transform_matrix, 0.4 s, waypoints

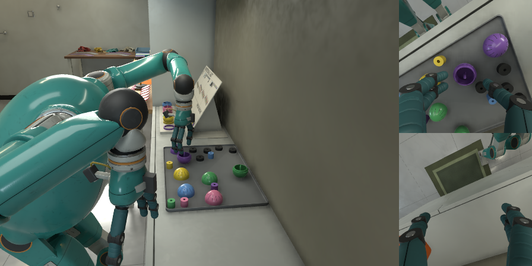R 250 -480 168, 0 0 -100, 36 93 0, 126, tips 0 -75 146, 12 74 147, -12 74 147. L 394 92 74, 0 0 -100, 55 84 0, 64, tips 0 41 146, 12 -40 147, -12 -40 147. Base. Camera 301 -908 543, 14 91 -38, 99 -14 2
right matrix: -0.932 0.362 -0.003 0.250 0.362 0.932 -0.001 -0.480 0.002 -0.002 -1.000 0.168; gripper: 0.126; thumb: 0.000 -0.075 0.146; index: 0.012 0.074 0.147; middle: -0.012 0.074 0.147
left matrix: -0.838 0.545 0.002 0.394 0.545 0.838 -0.002 0.092 -0.002 -0.001 -1.000 0.074; gripper: 0.064; thumb: 0.000 0.041 0.146; index: 0.012 -0.040 0.147; middle: -0.012 -0.040 0.147
base: 0.000 0.000 0.000

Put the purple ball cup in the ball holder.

left matrix: -0.838 0.545 0.001 0.397 0.545 0.838 -0.002 0.089 -0.002 -0.001 -1.000 0.039; middle: -0.012 -0.041 0.147
